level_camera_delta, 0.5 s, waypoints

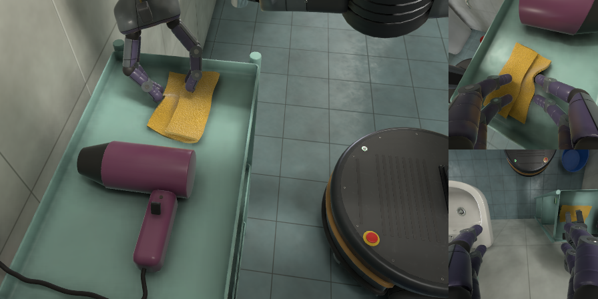R -25 234 802, 0 100 0, -15 0 -99, 151, tips 22 -87 176, 22 87 176, -22 87 176, -22 -87 176. L -99 517 528, 26 86 -45, -96 17 -22, 43, tips 22 31 176, 22 -31 176, -22 -31 176, -22 31 176. Camera 1356, -1 81 59, 100 1 0

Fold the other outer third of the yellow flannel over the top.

R500499499500500500500 L506500495502519500499t500500500i500500500m500500500r500500500
